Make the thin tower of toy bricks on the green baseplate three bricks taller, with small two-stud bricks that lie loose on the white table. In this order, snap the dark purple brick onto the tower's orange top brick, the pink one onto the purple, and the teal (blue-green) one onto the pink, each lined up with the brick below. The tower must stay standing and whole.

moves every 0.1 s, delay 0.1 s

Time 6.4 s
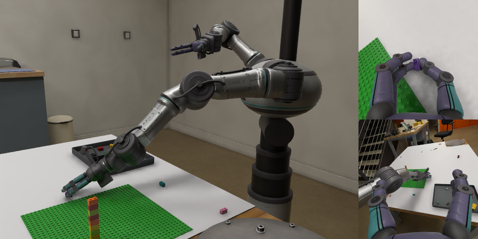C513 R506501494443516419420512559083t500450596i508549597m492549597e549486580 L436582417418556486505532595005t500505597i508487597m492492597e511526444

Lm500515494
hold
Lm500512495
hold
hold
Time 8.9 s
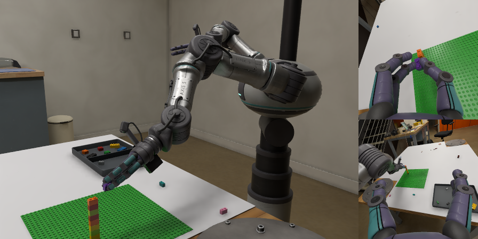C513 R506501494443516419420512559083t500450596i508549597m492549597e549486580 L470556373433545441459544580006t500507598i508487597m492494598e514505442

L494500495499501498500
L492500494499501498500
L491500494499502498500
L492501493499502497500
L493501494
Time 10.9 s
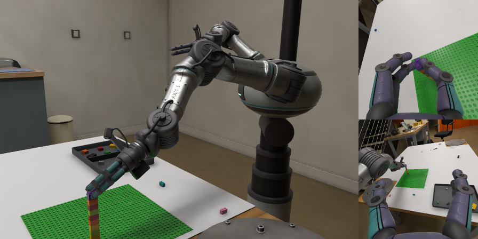C513 R506501494443516419420512559083t500450596i508549597m492549597e549486580 L464558369434547442464548580006t500507598i508487597m492494598e515508436

hold
L500501500
L500501500
hold
hold
Lt500497499m500506498
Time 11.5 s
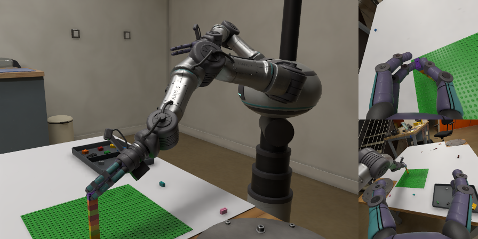C513 R506501494443516419420512559083t500450596i508549597m492549597e549486580 L464558369434547442464549580005t500507598i508487597m492494598e514509436

L500500500t500501500m500501500
Li500499500m500499500
Lt500501500
Lt500501500i500498500m500499499
Lt500501500i500498500
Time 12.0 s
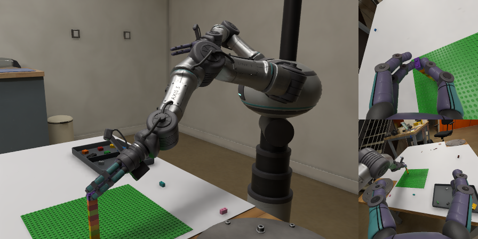C513 R506501494443516419420512559083t500450596i508549597m492549597e549486580 L464558369434547442464549580008t500508598i508486597m492492598e514509436

Lt500505499i500495500m500495499
Lt500508498i500493500m500492499
Lt500506498i500495500m500493499
Lt500503499i500498500m500496500
L501498500i500501500m500499500
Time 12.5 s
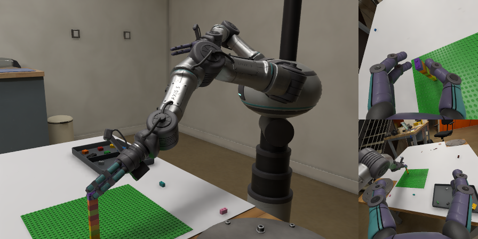C513 R506501494443516419420512559083t500450596i508549597m492549597e549486580 L464558369434547442464549580021t500515596i508480597m492486597e514509436

L502490501i500502500
L506483503501498500500i500503500
L517486510504494499500i500503500
L529493516506490498500i500503500
L538498521508488497500i500503500e503479526
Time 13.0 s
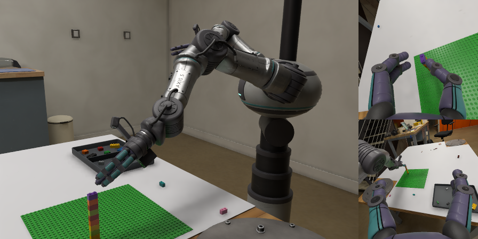C513 R506501494443516419420512559083t500450596i508549597m492549597e549486580 L470553372438550440460546579020t500515596i508483597m492485597e516502438

L542502523509486497500i500503500e505479526
L544504524509485497500e507481522
L544507524510486497500e508483519
L542513522509487497500
L540519521509487497500
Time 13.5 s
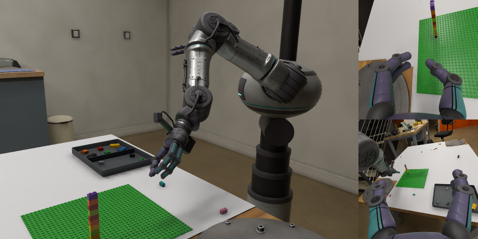C513 R506501494443516419420512559083t500450596i508549597m492549597e549486580 L493556384457564436442535574019t500515596i508486597m492485597e519491451

L539523521509487497500
L538523521508487497500
L538524521508487497500
L538524520508487497500
L532520517507489498500
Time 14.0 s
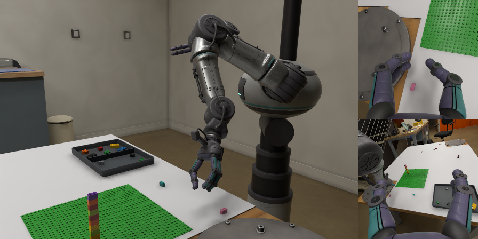C513 R506501494443516419420512559083t500450596i508549597m492549597e549486580 L514569396476575439427528563019t500515596i508486597m492485597e518492456

L525515513506492498500e496507499
L518511509504495499500
L512507506503496499500
L506503503
hold
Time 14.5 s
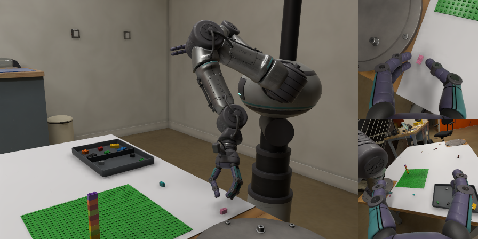C513 R506501494443516419420512559083t500450596i508549597m492549597e549486580 L525575401485581443421525555019t500515596i508486597m492485597e516496455

hold
hold
L499503499
L498506497
L498509495
L499511495500500501500
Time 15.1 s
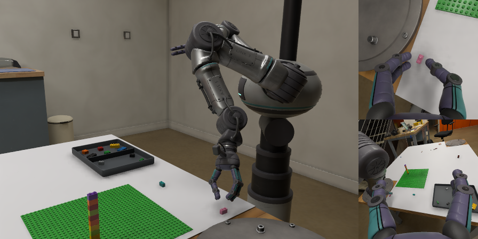C513 R506501494443516419420512559083t500450596i508549597m492549597e549486580 L525577401485581443421525555019t500515596i508486597m492485597e516497454

L499511497
L499509498
L500507499
L500505499
hold
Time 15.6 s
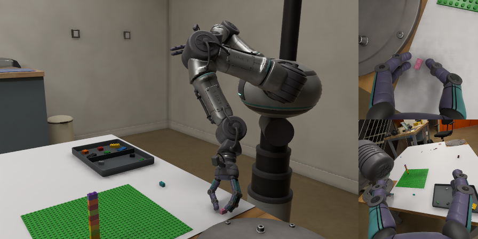C513 R506501494443516419420512559083t500450596i508549597m492549597e549486580 L524582399485581443420524555019t500515596i508486597m492485597e514502452

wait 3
L500500500
hold
hold
Lt500498500m500510499
Lt500488500
Lm500509499
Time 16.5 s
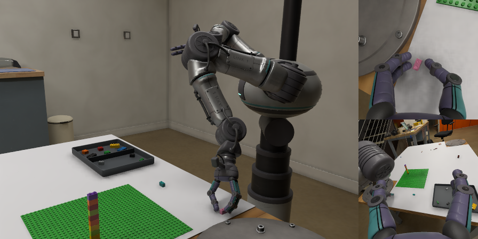C513 R506501494443516419420512559083t500450596i508549597m492549597e549486580 L524582399485581443420524555015t500514596i508486597m492489597e514503452

hold
Lt500494499m500505499
Lm500509498
Lm500512496
Lm500515494
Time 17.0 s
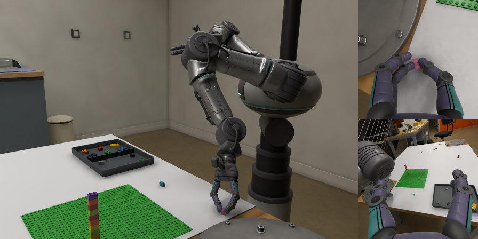C513 R506501494443516419420512559083t500450596i508549597m492549597e549486580 L524582399485581443420524555006t500506597i508486597m492492598e513503452

Lm500517491
Lm500518489
hold
hold
L500491500m500499500
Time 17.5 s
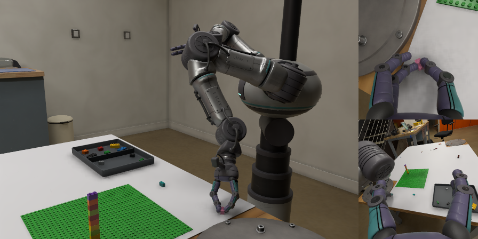C513 R506501494443516419420512559083t500450596i508549597m492549597e549486580 L524582399485581443420524555006t500508598i508486597m492496596e513503452

L499481499500501500500
L493473496500503500500
L485469492499506500500m500502498
L475470487499510501500m500507497
L467473483498514501500m500511495e516478491
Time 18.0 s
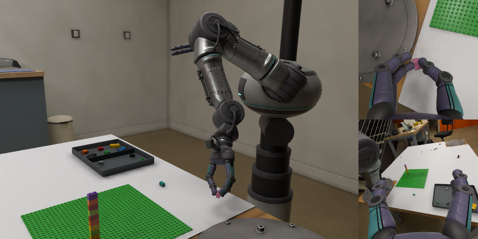C513 R506501494443516419420512559083t500450596i508549597m492549597e549486580 L519570397481580444424524561006t500505597i508486597m492491597e519491452

L462476481498516501500e514483486
L461477480498516501500
L461478480498516501500
L460479480498516501500m500505499
L459482480498517501500m500507499
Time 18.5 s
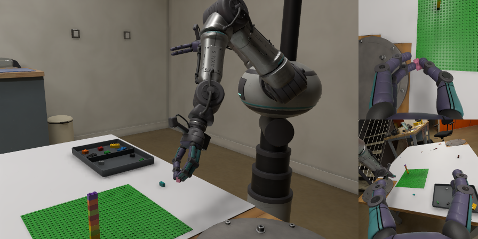C513 R506501494443516419420512559083t500450596i508549597m492549597e549486580 L498557386463578449445526579006t500506597i508486597m492494596e527481442

L460486480498517501500m500509498
L459492480498517501500m500512496
L460497480497517502500m500514494
L466500483498514502500m500515492
L473502486499511501500
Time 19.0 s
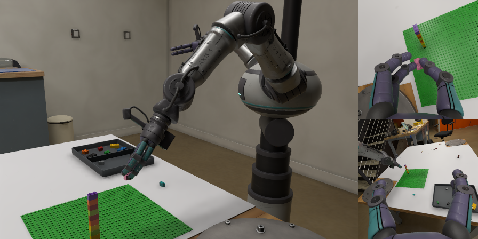C513 R506501494443516419420512559083t500450596i508549597m492549597e549486580 L476553376448575460472529592006t500507598i508486597m492495597e536486419

L481502490499507501500
L489502493499505501500
L495501497
L498500499
hold
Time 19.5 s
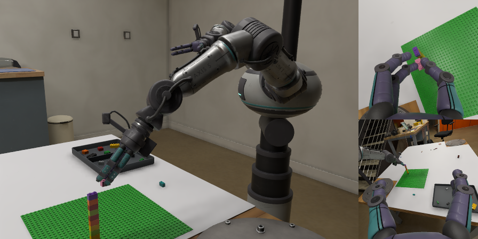C513 R506501494443516419420512559083t500450596i508549597m492549597e549486580 L469554372443574465481530594007t500509598i508486597m492496596e538497409

hold
L498499498
L496500496499501501500
L494500495499502502500
L493500495499502502500
